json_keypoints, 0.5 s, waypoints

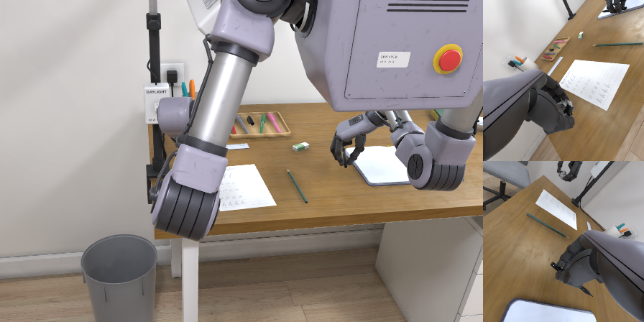R 386 -138 792, 6 -1 -100, 22 98 0, 5, tips 15 36 125, 21 57 125, 5 56 125, -12 43 56, -28 40 51. L 296 283 834, 0 0 -100, -91 42 0, 31, tips 15 -22 124, 22 -66 125, 5 -70 125, -12 -41 61, -27 -39 55. Base. Camera -760 400 1479, 85 -18 -50, -18 -98 5
{"right": {"points": [378.4, -136.9, 911.7, 383.4, -150.5, 791.9, 389.0, -125.7, 792.0], "thumb": [14.9, 35.8, 124.6], "index": [21.3, 56.5, 125.3], "middle": [5.0, 55.9, 125.2], "ring": [-11.7, 42.6, 56.0], "little": [-27.8, 40.3, 50.7]}, "left": {"points": [295.6, 282.5, 953.6, 272.4, 293.8, 833.6, 318.8, 272.3, 833.5], "thumb": [15.2, -22.2, 124.2], "index": [22.2, -66.2, 125.0], "middle": [5.0, -70.4, 124.8], "ring": [-11.5, -41.1, 60.6], "little": [-27.3, -38.6, 55.3]}, "base": [0.0, 0.0, 0.000]}

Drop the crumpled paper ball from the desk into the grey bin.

{"right": {"points": [380.5, -139.1, 912.6, 386.2, -150.0, 792.8, 390.6, -130.5, 792.9], "thumb": [15.7, 44.6, 122.4], "index": [21.3, 52.5, 124.0], "middle": [5.0, 52.2, 123.6], "ring": [-11.5, 41.8, 56.6], "little": [-27.5, 39.9, 51.1]}, "left": {"points": [297.7, 280.5, 953.6, 281.2, 288.7, 833.7, 314.2, 273.4, 833.6], "thumb": [15.4, -25.8, 123.6], "index": [22.3, -64.0, 124.5], "middle": [5.0, -68.7, 125.2], "ring": [-11.4, -41.1, 61.2], "little": [-27.1, -38.7, 55.3]}, "base": [1.0, -1.1, -0.001]}
